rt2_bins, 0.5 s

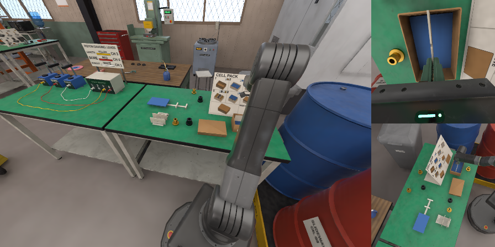R 626 83 102, 2 -4 -100, 90 43 0, 2. Base. Camera -102 51 602, 58 44 -68, 60 -80 0

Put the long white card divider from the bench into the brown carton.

0 129 127 103 134 132 128 255 128 128 128
